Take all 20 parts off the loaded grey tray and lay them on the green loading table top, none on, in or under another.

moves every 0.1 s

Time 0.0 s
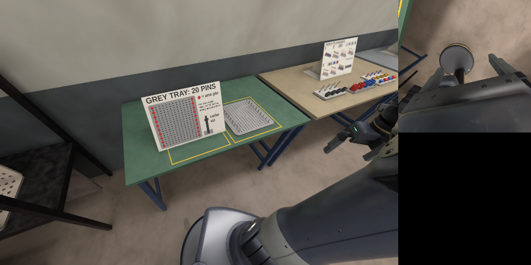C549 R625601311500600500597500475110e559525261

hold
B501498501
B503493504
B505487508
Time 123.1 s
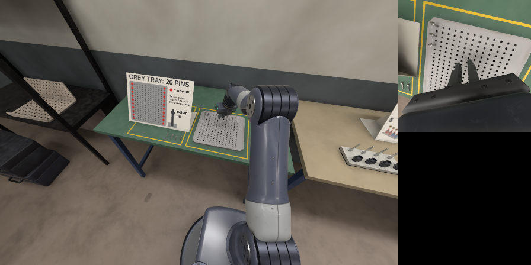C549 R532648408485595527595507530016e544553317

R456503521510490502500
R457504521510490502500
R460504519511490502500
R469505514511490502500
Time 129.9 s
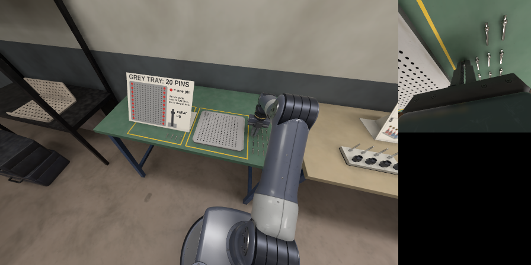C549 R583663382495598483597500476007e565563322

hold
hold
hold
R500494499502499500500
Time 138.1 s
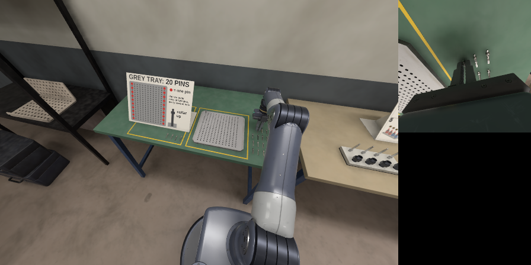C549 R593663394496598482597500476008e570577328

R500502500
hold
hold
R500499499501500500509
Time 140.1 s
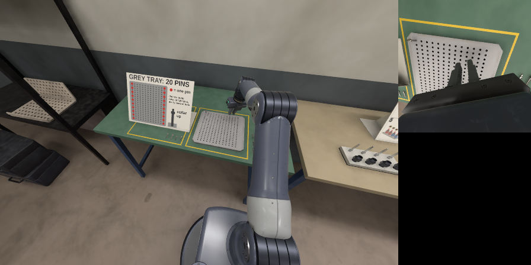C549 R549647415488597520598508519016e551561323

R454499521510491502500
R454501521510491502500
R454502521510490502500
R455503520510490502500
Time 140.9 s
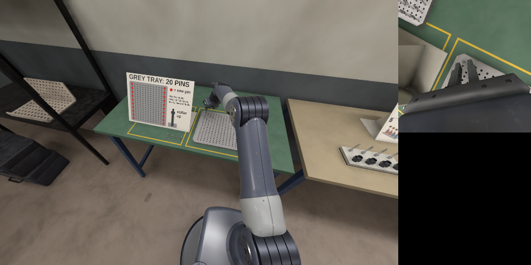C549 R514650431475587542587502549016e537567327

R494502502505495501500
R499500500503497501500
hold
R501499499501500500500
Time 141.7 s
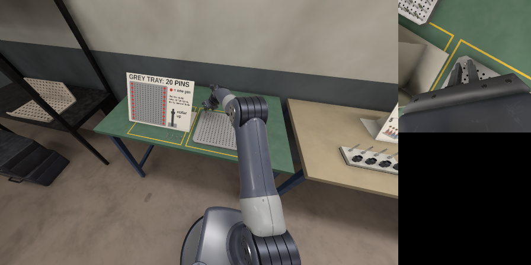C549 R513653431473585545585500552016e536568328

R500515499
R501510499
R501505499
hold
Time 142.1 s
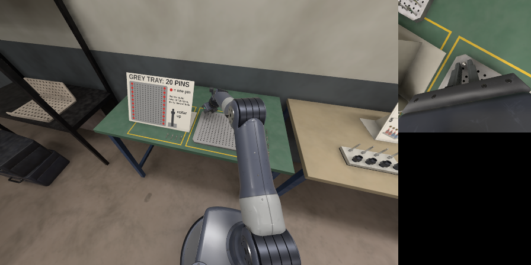C549 R513657431473585545585500552016e536571329

hold
R500498499500500500491
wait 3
R501499499500500500497
hold
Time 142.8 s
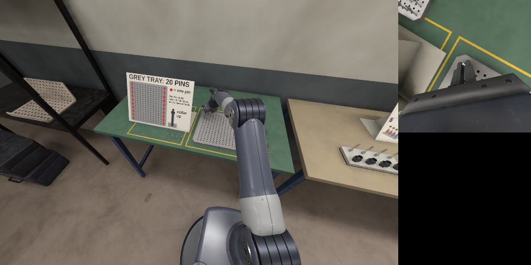C549 R512657431473585545585500552007e536571329

R501498499
R501494499
R501489499
R501483499
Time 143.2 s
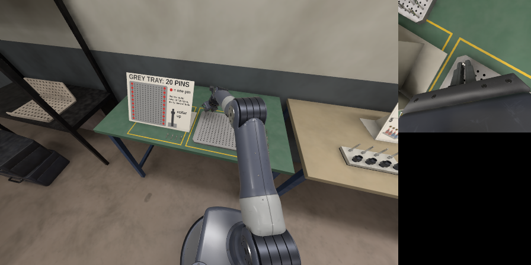C549 R513654431473585545585500552007e536570329

R501480498
R501486499
R501495499
hold
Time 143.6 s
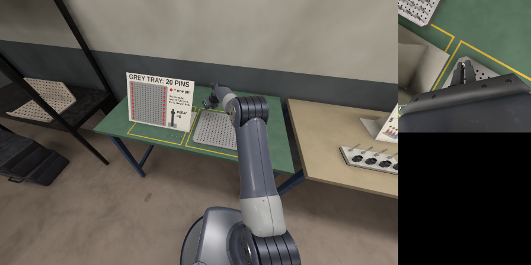C549 R513650432473585545586500552007e536567327

hold
R509494494498503500500
R518489489494506500500
R528486484491509499500
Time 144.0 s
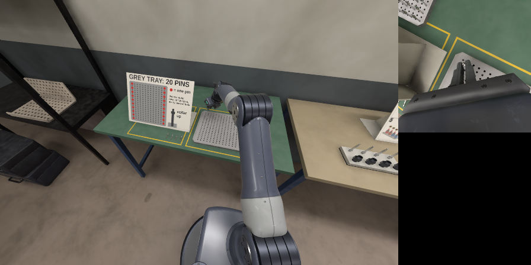C549 R518647429476588541589503546007e538565326

R536487479489511498500
R542488475488512498500
R546490472488512498500
R546493473488512498500
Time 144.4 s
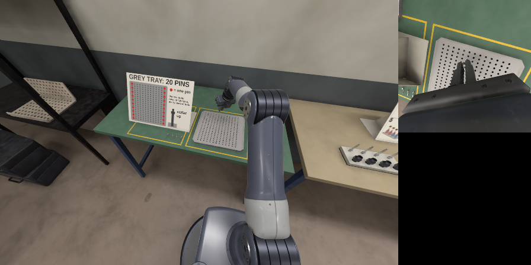C549 R536643418485595529596507529007e544559322

R546496473488512498500
R547499473487512498500
R547500472487512498500
R547504472488512498500
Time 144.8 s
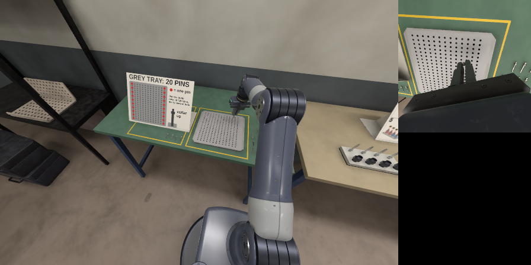C549 R557643406491599513599508509007e551557320

R546508472488512498500
R547513473488512497500
R544516476488512498500
R539520478487512498500
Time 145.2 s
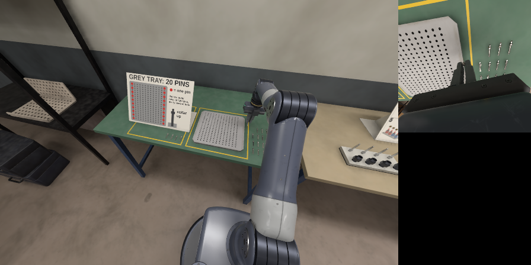C549 R577649395494600495599505489007e560559320

R531522483488511498500
R522520489491509498500
R514518496493507498500
R508515504496504499500
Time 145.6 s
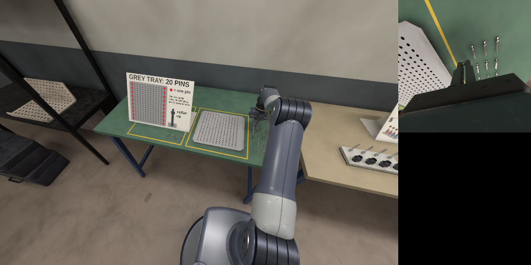C549 R585658392495598483597500476007e566568325

R504514509
R501512509
R500511507
R500506504
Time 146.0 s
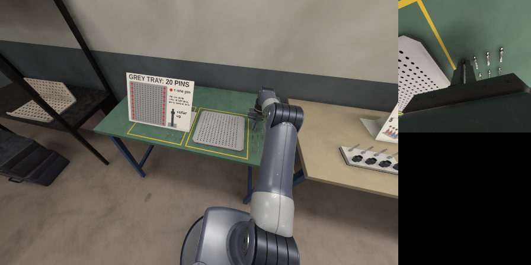C549 R586663396495598482597500476008e567576329

hold
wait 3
R500500499
R500500500
hold
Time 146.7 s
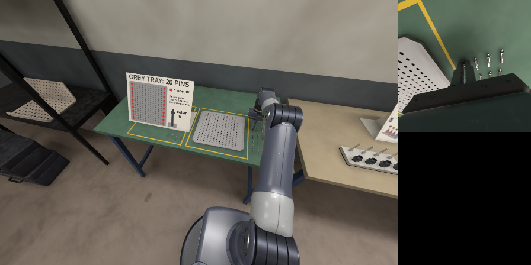C549 R586663396495598482597500476007e567577330

hold
hold
R500500499500500500509
hold
hold
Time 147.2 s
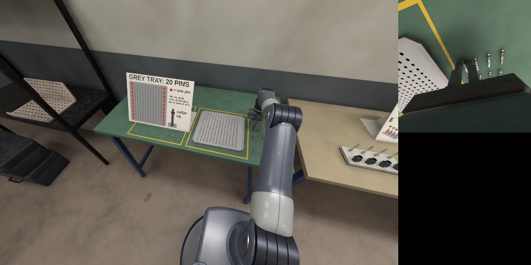C549 R586664396495598482597500476016e567577330

R500499499
R500495499501500500500
R500487499502500500500
R499478498503500499500
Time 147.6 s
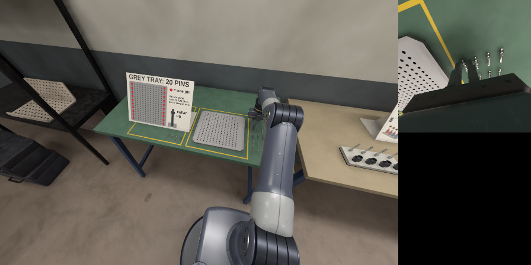C549 R586661396496599483597500476016e566575329

R499470496504500499500
R499464493505500499540
R499461490504500499540
R497459486504500499538
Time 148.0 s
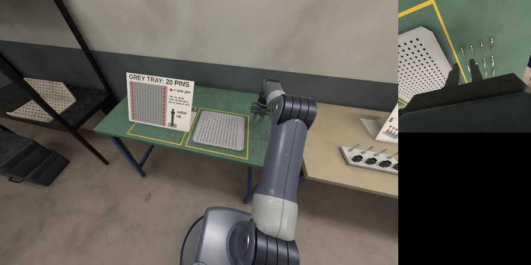C549 R585646393497599490597500476031e565563322

R496459481504500499500
R495462479505500499500
R495469480504500499500
R496477484503500499500
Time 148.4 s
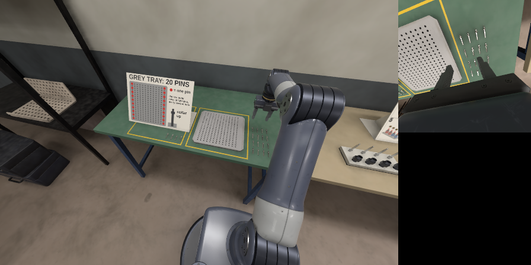C549 R583630385499600497597500476060e561548309

R497484488502500499500
R498490491502500500500
hold
hold
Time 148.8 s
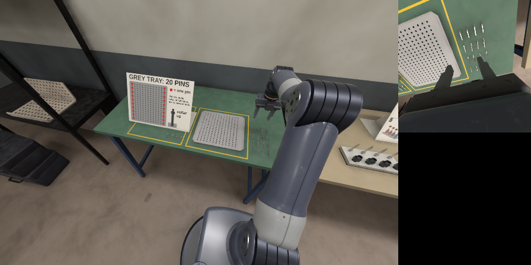C549 R582626382500600500597500476060e560543304

hold
hold
hold
hold
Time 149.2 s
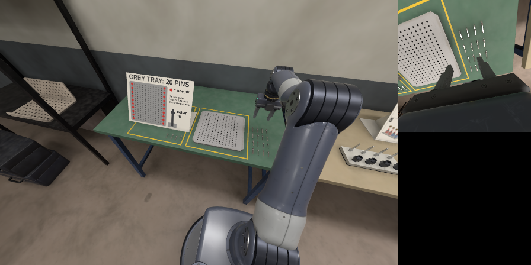C549 R582626382500600500597500476060e560543304

hold
hold
hold
hold
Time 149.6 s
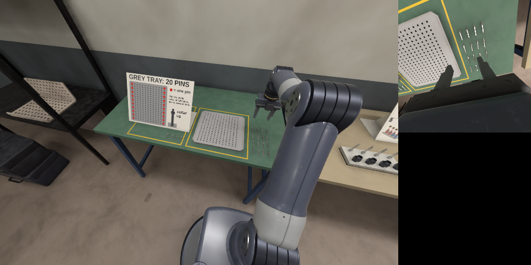C549 R582626382500600500597500476060e560543304

done
